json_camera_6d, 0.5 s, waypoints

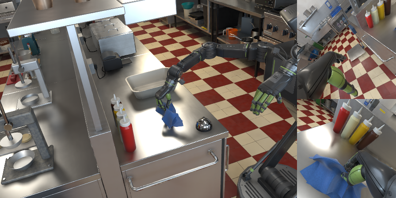R 93 54 1561, 14 90 42, -91 28 -29, 0, tips 17 32 124, 21 48 125, 4 45 123, -12 43 120, -27 49 110. L 450 23 1022, 12 85 52, 94 -26 20, 96, tips 15 12 123, 21 -106 124, 4 -106 125, -13 -107 122, -28 -104 102. Camera 1836, -12 -85 -52
{"right": {"position": [0.093, 0.054, 1.561], "rotation": [0.379, 0.339, -0.861, -0.915, 0.280, -0.292], "gripper": 0.000, "thumb": [0.017, 0.032, 0.124], "index": [0.021, 0.048, 0.125], "middle": [0.004, 0.045, 0.123], "ring": [-0.012, 0.043, 0.120], "little": [-0.027, 0.049, 0.110]}, "left": {"position": [0.450, 0.023, 1.022], "rotation": [-0.309, -0.465, 0.830, 0.943, -0.263, 0.204], "gripper": 0.096, "thumb": [0.015, 0.012, 0.123], "index": [0.021, -0.106, 0.124], "middle": [0.004, -0.106, 0.125], "ring": [-0.013, -0.107, 0.122], "little": [-0.028, -0.104, 0.102]}}

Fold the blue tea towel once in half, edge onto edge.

{"right": {"position": [0.095, 0.073, 1.573], "rotation": [0.379, 0.334, -0.863, -0.915, 0.274, -0.296], "gripper": 0.000, "thumb": [0.021, 0.071, 0.103], "index": [0.018, 0.025, 0.111], "middle": [0.005, 0.037, 0.119], "ring": [-0.012, 0.042, 0.119], "little": [-0.027, 0.050, 0.110]}, "left": {"position": [0.450, 0.023, 1.022], "rotation": [-0.309, -0.465, 0.830, 0.943, -0.262, 0.205], "gripper": 0.096, "thumb": [0.015, 0.012, 0.123], "index": [0.021, -0.106, 0.124], "middle": [0.004, -0.106, 0.125], "ring": [-0.013, -0.107, 0.122], "little": [-0.028, -0.104, 0.102]}}
